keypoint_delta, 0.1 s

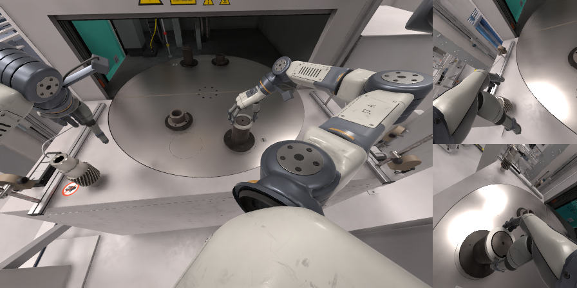R 111 416 441, -1 100 0, -100 -1 -9, 78, tips 16 1 125, 24 94 127, 6 93 125, -10 43 56, -22 42 51. L -342 297 278, 0 100 0, 77 0 -64, 96, tips 15 12 123, 21 -106 124, 4 -106 125, -13 -107 122, -28 -104 102. Camera 553, 0 80 60, 100 0 0

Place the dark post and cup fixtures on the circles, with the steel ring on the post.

R500500500485499499515499501t499509500i500500500m500491499r500500499l501500500 L500500500
